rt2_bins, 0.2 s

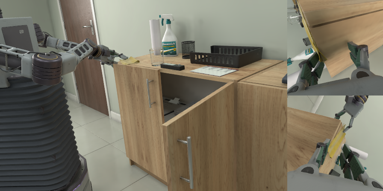R 484 304 854, 35 84 -42, 16 39 91, 40. L 494 533 769, 90 -17 -41, -40 8 -91, 81. Camera 850 -1162 1091, -13 94 -31, 99 11 -11

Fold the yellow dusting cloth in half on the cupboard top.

0 128 128 128 128 128 128 164 126 133 128 128 128 128 72
